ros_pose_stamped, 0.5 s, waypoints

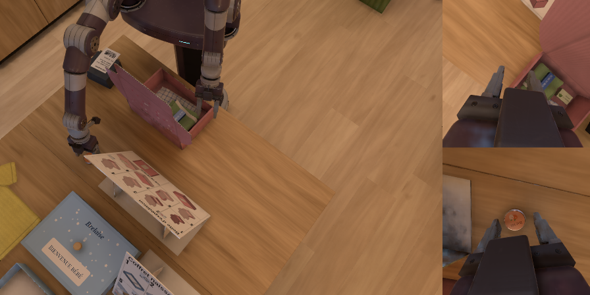R 634 -171 31, 24 0 -97, 2 -100 0, 72. L 370 240 191, 49 9 -87, 17 -98 0, 50. Base. Camera 933 441 1355, -36 -8 -93, -32 95 4
right_pose: {position: {x: 0.6339, y: -0.1708, z: 0.0314}, orientation: {x: -0.993, y: -0.012, z: -0.119, w: 0.001}}
right_gripper: {position: 0.0717}
left_pose: {position: {x: 0.3703, y: 0.2400, z: 0.1908}, orientation: {x: -0.962, y: -0.084, z: -0.257, w: 0.025}}
left_gripper: {position: 0.0502}
base: {forward: 0.0000, left: 0.0000, turn_left: 0.000}

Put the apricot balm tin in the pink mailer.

right_pose: {position: {x: 0.6379, y: -0.1685, z: 0.0167}, orientation: {x: -0.992, y: -0.012, z: -0.122, w: 0.001}}
left_pose: {position: {x: 0.3701, y: 0.2401, z: 0.1907}, orientation: {x: -0.962, y: -0.084, z: -0.257, w: 0.024}}
